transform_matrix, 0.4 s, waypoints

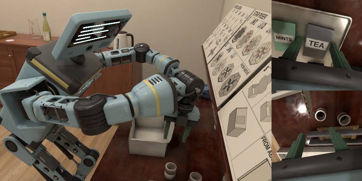R 627 -229 193, -10 -1 -99, 99 11 -10, 56. L 634 271 24, 0 0 -100, -99 -10 0, 64. Base. Camera 609 -874 669, -18 88 -43, 98 22 4
right matrix: -0.108 0.989 -0.101 0.627 0.994 0.108 -0.008 -0.229 0.002 -0.101 -0.995 0.193; gripper: 0.056
left matrix: 0.100 -0.995 0.002 0.634 -0.995 -0.100 0.002 0.271 -0.001 -0.003 -1.000 0.024; gripper: 0.064
base: 0.000 0.000 0.000

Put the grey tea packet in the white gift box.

right matrix: -0.108 0.989 -0.100 0.627 0.994 0.108 -0.008 -0.229 0.003 -0.101 -0.995 0.193
left matrix: 0.100 -0.995 0.003 0.634 -0.995 -0.100 0.000 0.270 0.000 -0.004 -1.000 0.019
